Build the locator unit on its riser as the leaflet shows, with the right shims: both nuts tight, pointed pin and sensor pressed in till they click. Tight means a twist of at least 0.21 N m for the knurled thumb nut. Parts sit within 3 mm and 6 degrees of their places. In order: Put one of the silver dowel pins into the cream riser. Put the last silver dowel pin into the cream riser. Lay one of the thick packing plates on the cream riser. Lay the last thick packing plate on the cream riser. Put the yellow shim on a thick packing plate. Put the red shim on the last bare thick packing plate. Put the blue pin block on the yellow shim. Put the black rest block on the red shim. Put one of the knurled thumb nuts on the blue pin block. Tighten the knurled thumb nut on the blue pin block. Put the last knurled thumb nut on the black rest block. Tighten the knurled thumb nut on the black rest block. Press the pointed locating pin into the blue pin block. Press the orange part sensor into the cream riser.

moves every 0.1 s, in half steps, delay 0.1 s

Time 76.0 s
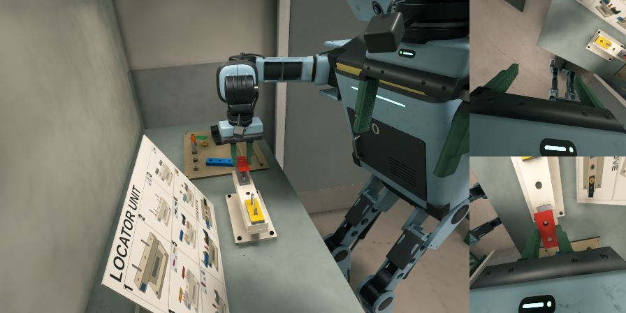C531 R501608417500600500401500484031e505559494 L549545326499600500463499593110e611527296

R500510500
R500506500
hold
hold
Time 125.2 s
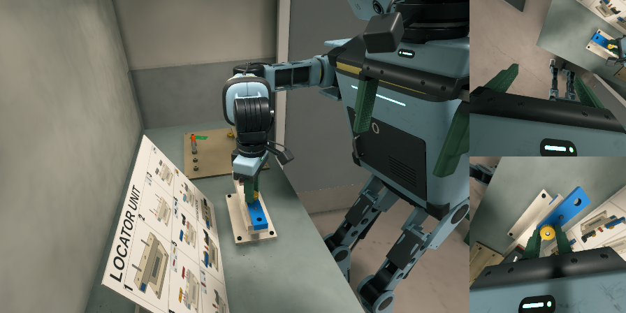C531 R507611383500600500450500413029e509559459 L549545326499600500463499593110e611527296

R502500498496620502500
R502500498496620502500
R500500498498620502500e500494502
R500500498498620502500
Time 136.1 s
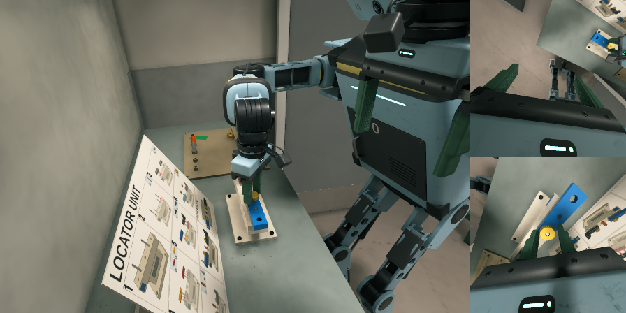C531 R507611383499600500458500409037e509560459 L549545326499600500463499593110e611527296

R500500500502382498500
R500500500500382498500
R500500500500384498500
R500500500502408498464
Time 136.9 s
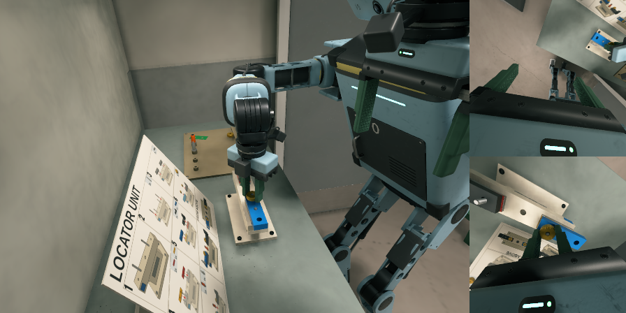C531 R507611383500600500576500435029e509560460 L549545326499600500463499593110e611527296

R500500498500568502500
R500500498498598502500
R500500498498608502500e500494500
R500500498498608502500
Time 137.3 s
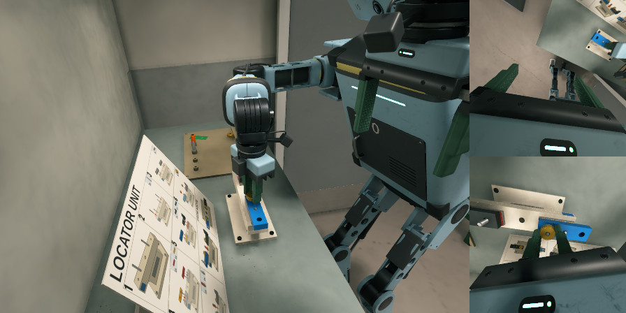C531 R507611383500600500543500410029e509560459 L549545326499600500463499593110e611527296

R500500498498608502500
R500500498498608502500
R500500498498608502500
R500500498498608502500
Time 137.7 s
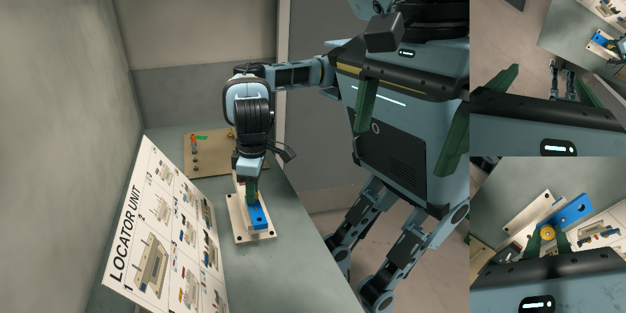C531 R507611383500600501465501406029e509559459 L549545326499600500463499593110e611527296

R500500498498608502500
R500500498498608504500
R500500498498608504500
R500500498498608504500
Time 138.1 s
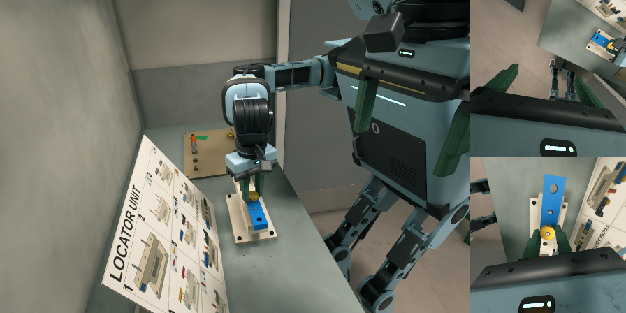C531 R507611383501600501408501460029e509560459 L549545326499600500463499593110e611527296

R500500498498608504500
R500502498498608504500
R500500498498608504500
R500500498498608504500
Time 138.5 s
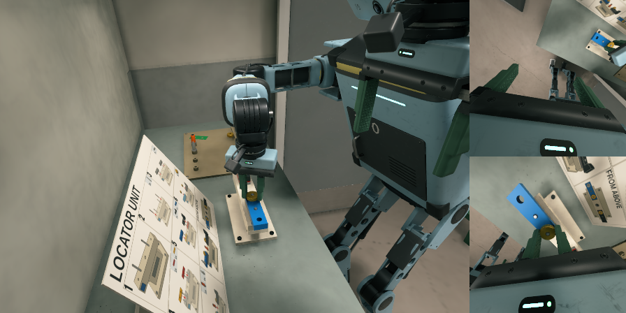C531 R507611383501600500407501538029e509560459 L549545326499600500463499593110e611527296

R500500498500606504500
R500500498500590502500e500494498
R500500498500560502500
R500500498500536502500
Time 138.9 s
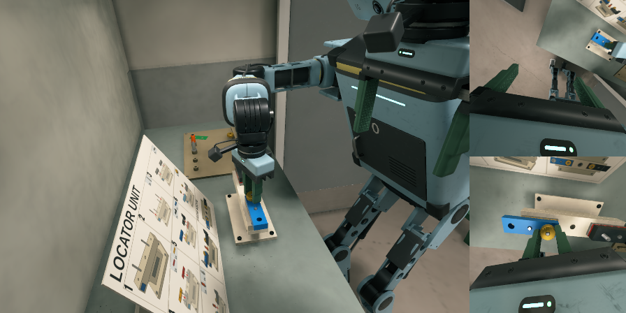C531 R507611383500600500458500591029e509560460 L549545326499600500463500593110e611527296

R500500498500528502500
R500500498500528502500
R500500498500528500500
R500500498500528500500
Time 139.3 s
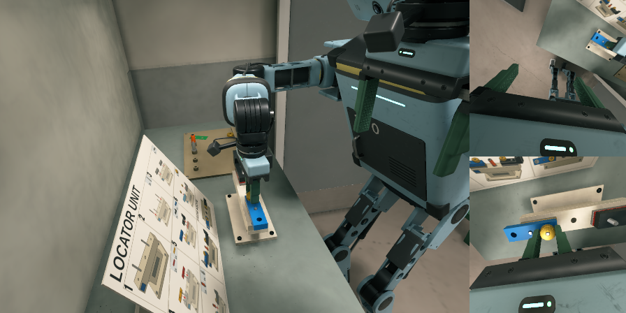C531 R507611383500600500480500598029e509560460 L549545326499600500463499593110e611527296

R500500498500528500500
R500500498500528502500
R500500498500528502500
R500500498500528500500
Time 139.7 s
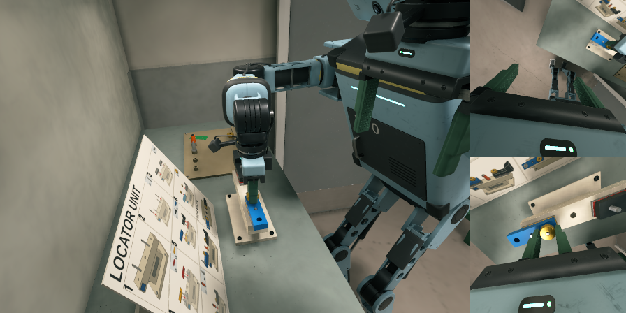C531 R507611383500600500500500600029e509560459 L549545326499600500463500593110e611527296

R500500498498528500500
R500500498498524500500
R500500498500514500500
hold
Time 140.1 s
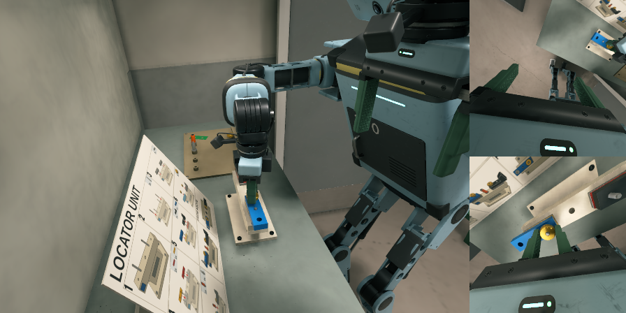C531 R507611383500600500517500598029e509560460 L549545326499600500463500593110e611527296

hold
R500500498500502500511
hold
hold
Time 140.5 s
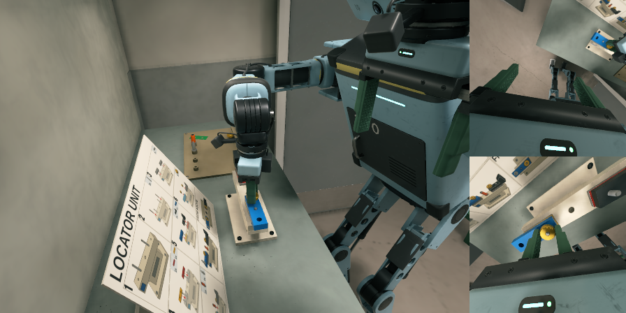C531 R507611383500600500519500598033e509560460 L549545326499600500463500593110e611527296

hold
hold
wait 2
R500482504
R499464512500500500506
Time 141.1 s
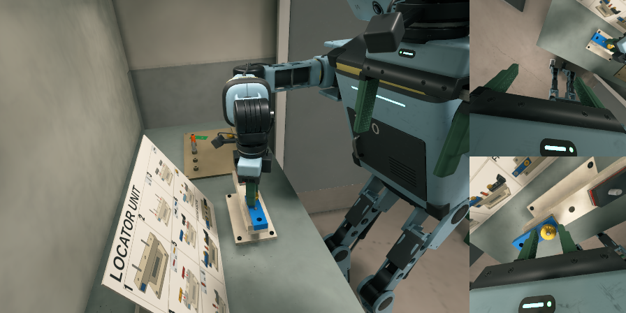C531 R507611383500600500520500598040e509560459 L549545326499600500463499593110e611527296

R496460538500498500500
R493468568500494500500
R488476592500494500500
R487484605500492500500
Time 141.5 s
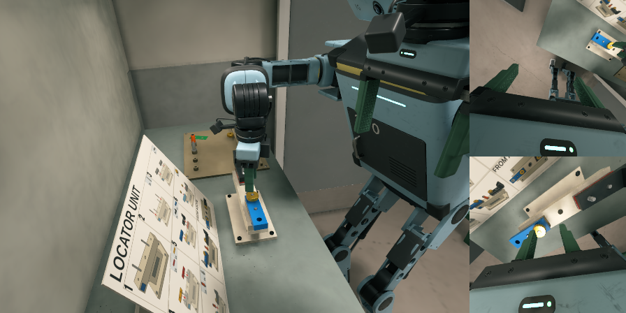C531 R506604390500600500518500598046e507556467 L549545326499600500463499593110e611527296

R487492611500492498500
R487496613502492498500
R487500613502492498500
R489502612500492498500e515504609
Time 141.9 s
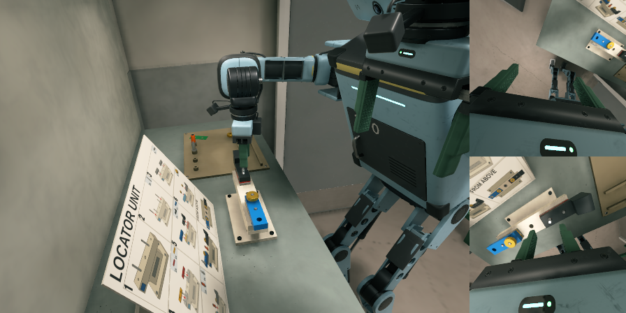C531 R503601414500600500513500599046e505556490 L549545326499600500463499593110e611527296

R489504612500492498500e523504607
R487506613502492500500e531504606
R487508613502492500500e539506606
R487510611500492498500e545508600
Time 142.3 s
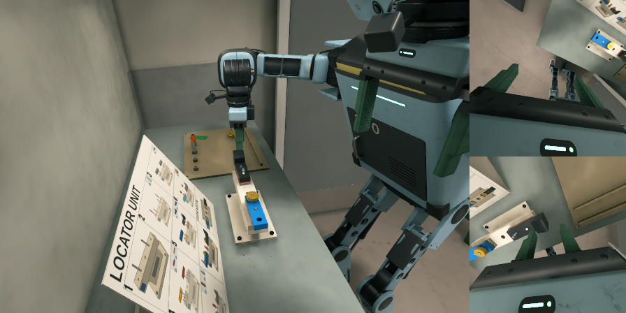C531 R500602438500600500507500600046e509557514 L549545326499600500463499593110e611527296

R487512611500494498500e552508595
R487514611500494500500
R487516611500492500500
R487518609500492500500
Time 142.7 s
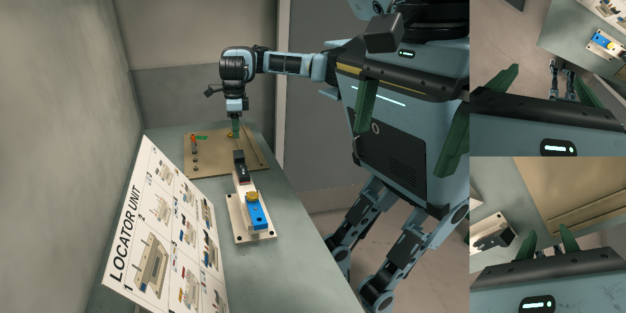C531 R497605462500600499501501600046e520559535 L549545326499600500463499593110e611527296

R487520609502492498500
R487524611502492498500
R487526609500494500500
R487530609500494500500
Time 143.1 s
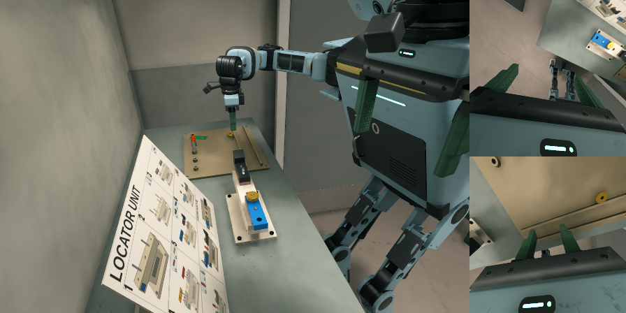C531 R494609486500600500495500600046e535561550 L549545326499600500463499593110e611527296

R489536608500492500500
R489542604500492500500
R490550594500494500500
R490556580500496500500
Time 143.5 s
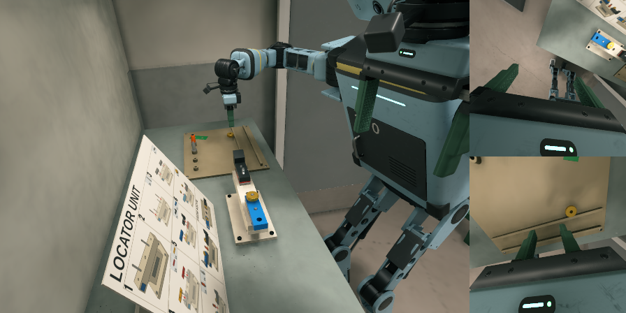C531 R491616509500600500490500599046e549561560 L549545326499600500463499593110e611527296

R493556556
R496554534502498502500
R497540514
R500526502
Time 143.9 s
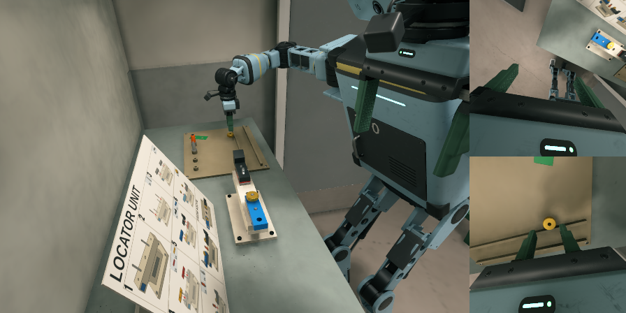C531 R489628522500600500487500599046e554561562 L549545326499600500463499593110e611527296

R500512498500500500500
R498504500
R498500500
hold
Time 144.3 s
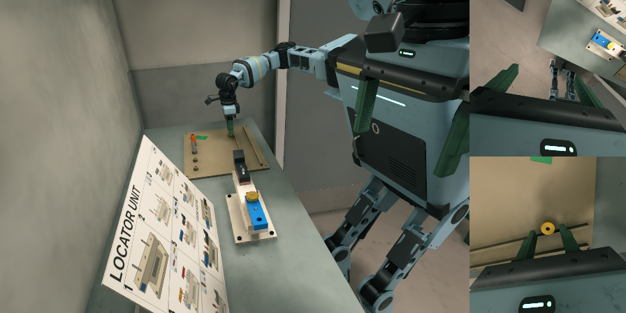C531 R489632523500600500487500599046e553562562 L549545326499600500463499593110e611527296

hold
R500500500
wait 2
R500510500
R500518500
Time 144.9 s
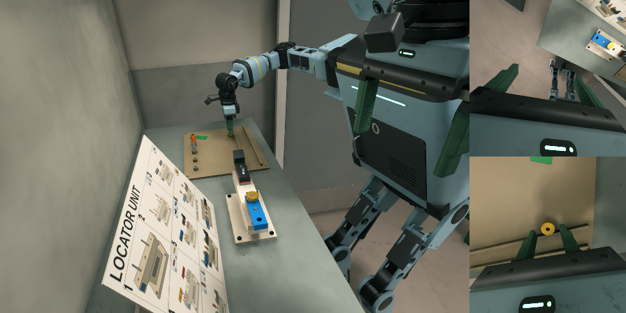C531 R489632522500600500487500599046e553562562 L549545326499600500463499593110e611527296

R500522500
R500520500
R500512500
hold
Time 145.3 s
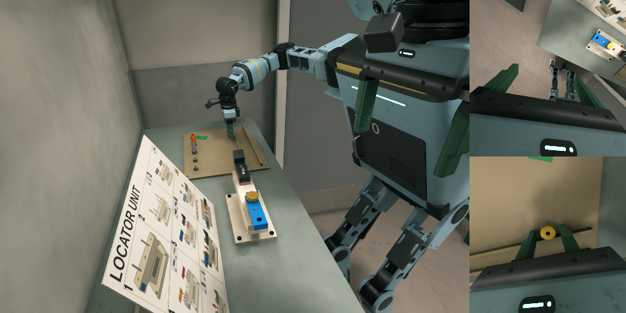C531 R489636522500600500487500599046e552562562 L549545326499600500463499593110e611527296

R500500500
R500500500500500500460
R500500500500500500460
R500500500500500500460
hold
